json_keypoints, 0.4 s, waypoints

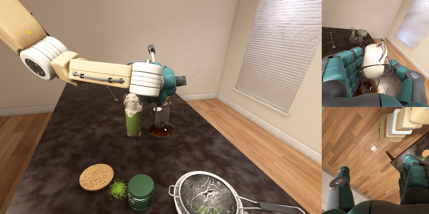R 290 -337 568, 0 0 -100, 0 100 0, 156, tips 0 -96 181, 43 93 184, 14 93 184, -14 93 184, -43 93 184. L 428 648 227, -22 91 -35, 91 32 27, 77, tips 0 54 180, 43 -48 184, 14 -48 184, -14 -48 184, -43 -48 184. Camera 678 74 437, -36 82 -44, 90 43 7
{"right": {"points": [290.2, -336.6, 688.2, 289.9, -425.0, 568.4, 289.8, -248.6, 568.0], "thumb": [0.0, -95.9, 180.6], "index": [42.7, 92.9, 183.7], "middle": [14.2, 92.9, 183.7], "ring": [-14.2, 92.9, 183.7], "little": [-42.7, 92.9, 183.7]}, "left": {"points": [455.0, 538.1, 268.2, 472.4, 663.2, 239.6, 384.3, 631.9, 213.7], "thumb": [0.0, 54.5, 180.0], "index": [42.7, -48.3, 183.8], "middle": [14.2, -48.3, 183.8], "ring": [-14.2, -48.4, 183.8], "little": [-42.7, -48.2, 183.8]}}

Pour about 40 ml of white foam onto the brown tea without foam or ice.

{"right": {"points": [289.9, -336.8, 688.2, 289.8, -425.1, 568.3, 289.7, -248.7, 568.1], "thumb": [0.0, -95.8, 180.6]}, "left": {"points": [456.1, 535.0, 265.3, 466.5, 658.4, 237.8, 391.6, 632.4, 215.9], "thumb": [0.0, 28.0, 176.1], "index": [42.7, -35.8, 182.5], "middle": [14.2, -35.8, 182.5], "ring": [-14.2, -35.8, 182.5], "little": [-42.7, -35.7, 182.5]}}
